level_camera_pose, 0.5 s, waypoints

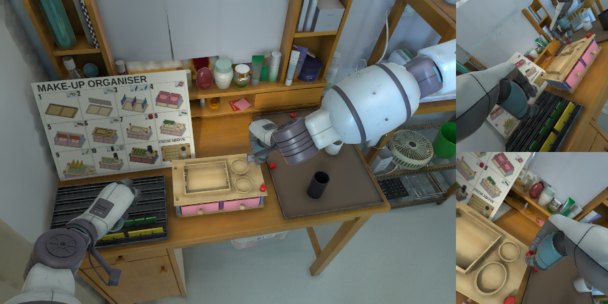R 112 746 563, -3 100 7, -25 -7 97, 4, tips 22 40 153, 24 73 155, 9 56 78. L -224 714 366, -4 91 41, -34 38 -86, 20, tips 21 -38 153, 29 -78 155, 5 -78 154. Base. Camera 1605, 3 79 61, 100 -4 0
R528686391497600507475493597004t500500500i500500500m500500500 L444678341496591541466538414020t500500500i500500500m500500500 B500500500

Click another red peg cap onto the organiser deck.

R528688391497600507475493597000t501511497i502490497 Lt500501500i500499500
